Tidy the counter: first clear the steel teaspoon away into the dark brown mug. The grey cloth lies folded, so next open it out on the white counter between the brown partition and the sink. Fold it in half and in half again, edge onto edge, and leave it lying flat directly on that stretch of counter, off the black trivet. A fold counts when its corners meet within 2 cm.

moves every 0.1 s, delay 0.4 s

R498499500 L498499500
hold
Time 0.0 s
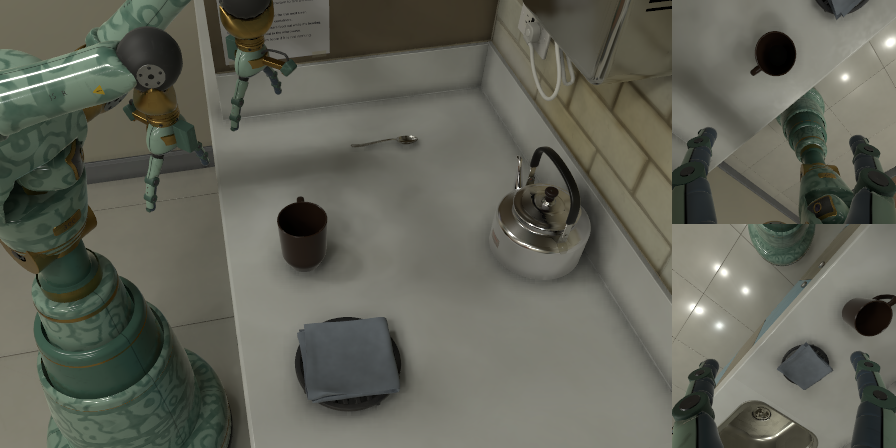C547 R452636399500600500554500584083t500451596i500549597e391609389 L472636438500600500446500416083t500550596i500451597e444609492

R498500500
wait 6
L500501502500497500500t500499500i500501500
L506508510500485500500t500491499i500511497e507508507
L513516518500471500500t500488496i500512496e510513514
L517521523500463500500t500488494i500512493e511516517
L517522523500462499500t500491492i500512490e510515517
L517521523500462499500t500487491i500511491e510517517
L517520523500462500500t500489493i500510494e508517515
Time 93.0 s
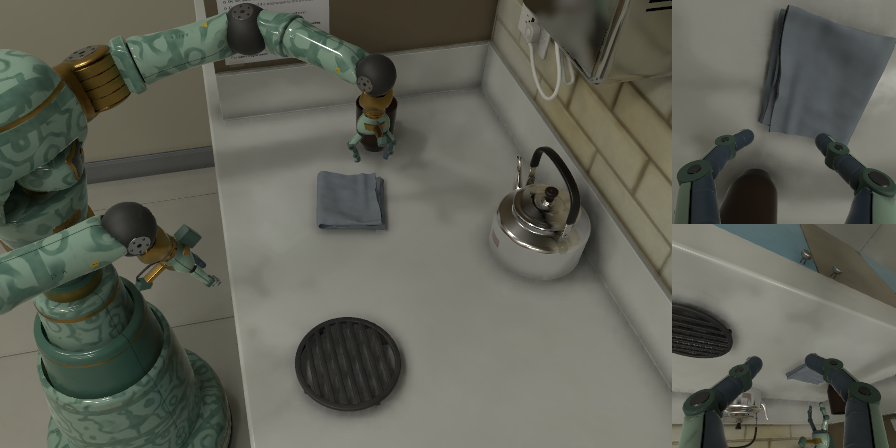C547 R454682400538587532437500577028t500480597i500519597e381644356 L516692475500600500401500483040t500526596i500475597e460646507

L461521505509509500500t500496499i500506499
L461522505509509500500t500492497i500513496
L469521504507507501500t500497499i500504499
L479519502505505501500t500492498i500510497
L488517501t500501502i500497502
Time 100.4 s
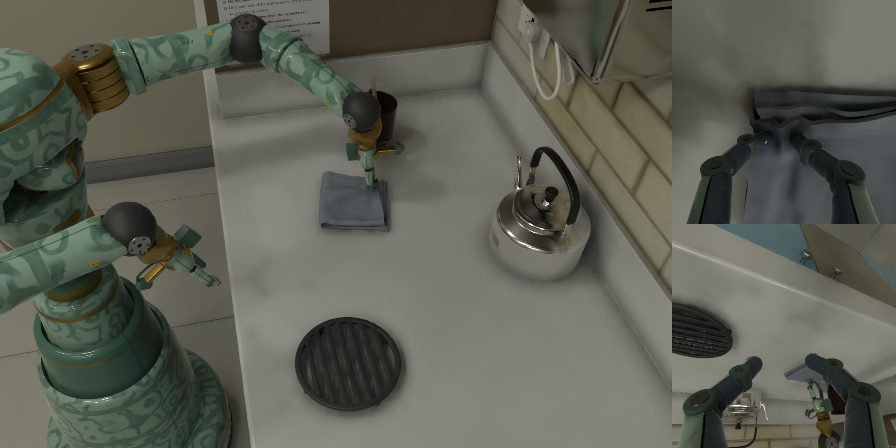C547 R454682400538587532437500577028t500480597i500519597e381644356 L516712479514599500493500400008t500508597i500489597e459654513

Lt500496498i500505498
Lt500490495i500515494
Lt500485491i500522488
Lt500484490i500524487
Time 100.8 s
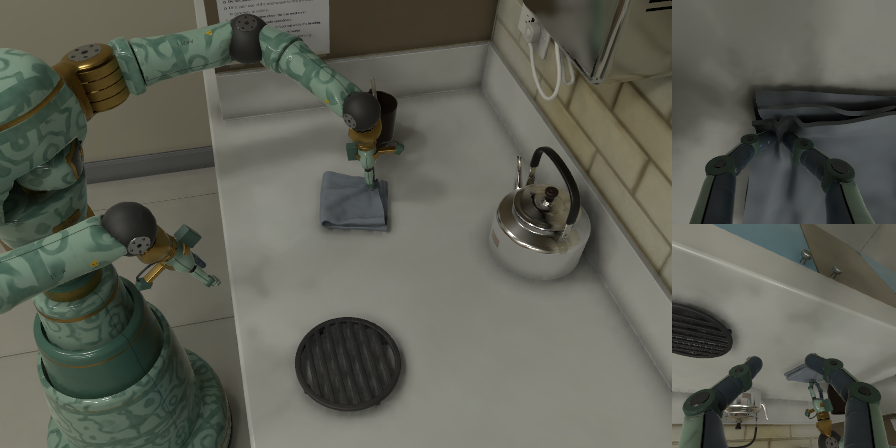C547 R454682400539587532437500577028t500480597i500519597e381644356 L516712478514599500493500400002t500503598i500490598e459654513

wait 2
L499494500
L500487500
L502486499
L504488498
L505494498
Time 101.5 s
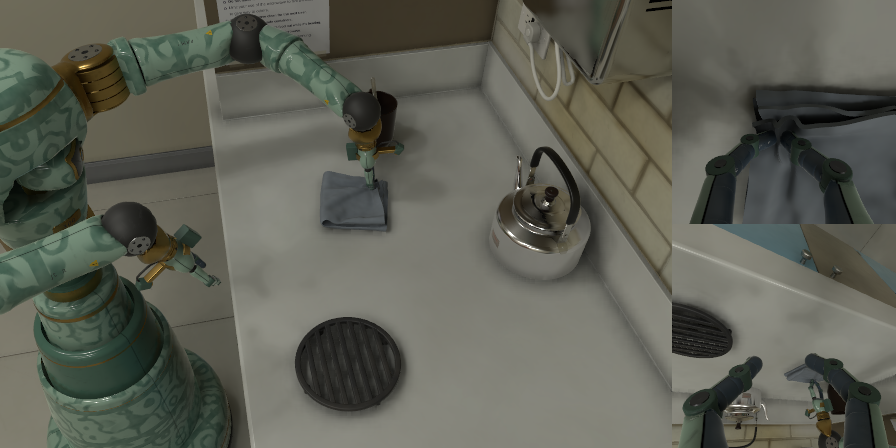C547 R454682400538587532437500577028t500480597i500519597e381644356 L517711479514599500493501400001t500503597i500491597e459654513

L505499498
L503504498
L500506499
hold
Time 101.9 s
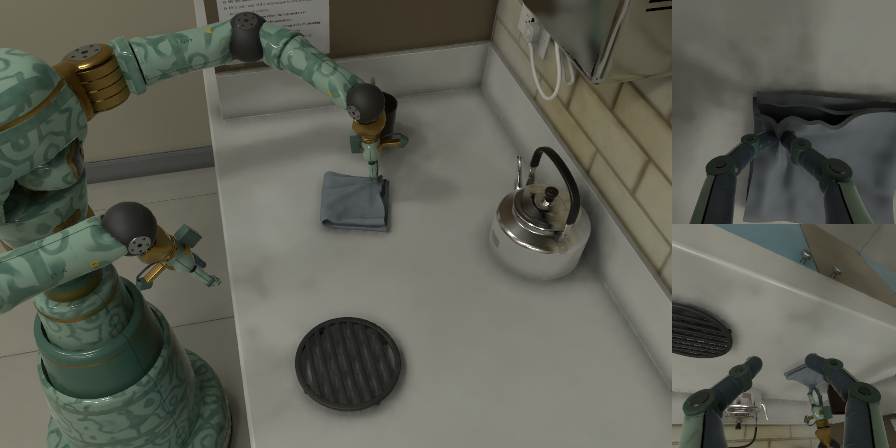C547 R454682400538587532437500577028t500480597i500519597e381644356 L518707478514599499493500400001t500503597i500491597e459653512

hold
hold
L499500498
L499500497
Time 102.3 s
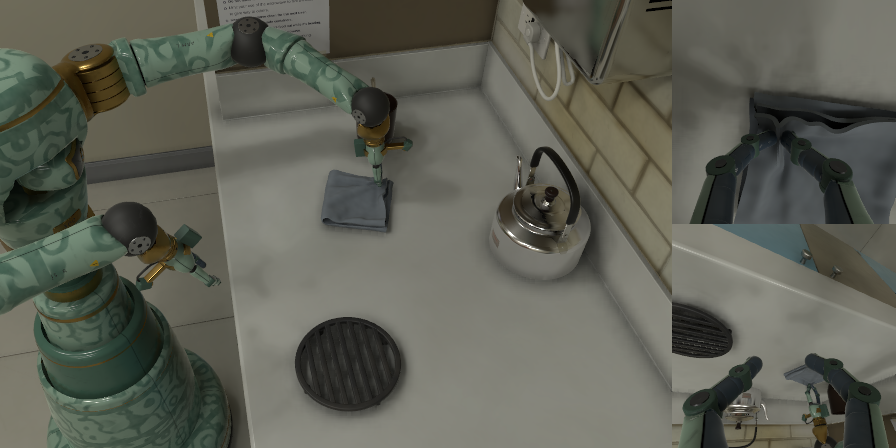C547 R454682400538587532437500577028t500480597i500519597e381644356 L520709478514599499493500400001t500503597i500491597e460654510

L499500496
L499500496
Lt500491494i500517492
Lt500504498i500503497
Lt500514499i500493499
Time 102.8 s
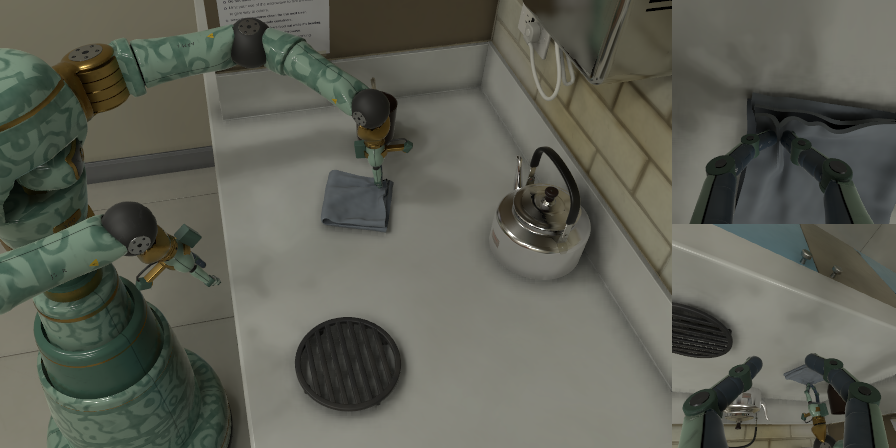C547 R454682400539587532437500577028t500480597i500519597e381644356 L520709477514599499493500400001t500503597i500491597e460654509

Lt500514500i500490500
Lt500513500i500489501
Lt500505500i500495501
Lt500501500
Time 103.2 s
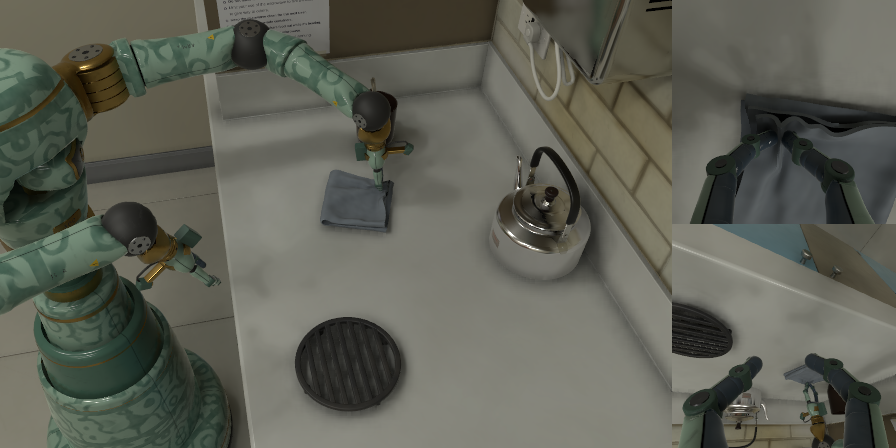C547 R454682400538587532437500577028t500480597i500519597e381644356 L520710476514599499493500400002t500504597i500492597e460654508

L498497499
L498491499t500499500
L498484500
L499477502
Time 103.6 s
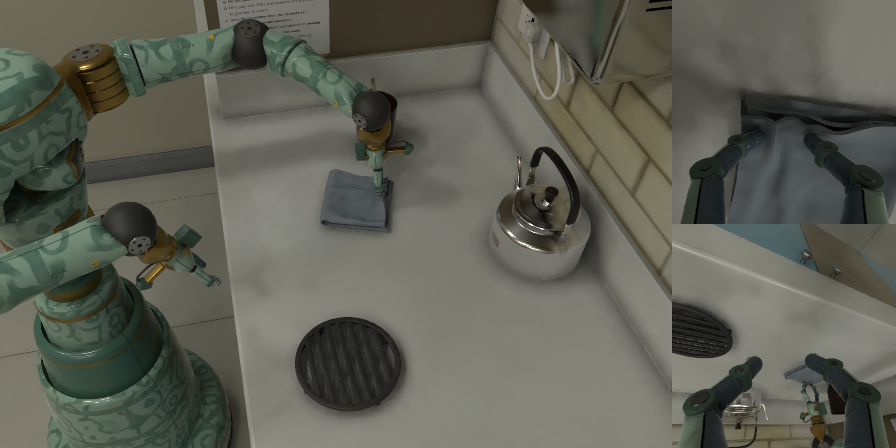C547 R454682400538587532437500577028t500480597i500519597e381644356 L520710476514599499493500400026t500519596i500482597e460654508

L499473504
L498473505
L498476504
L498484502
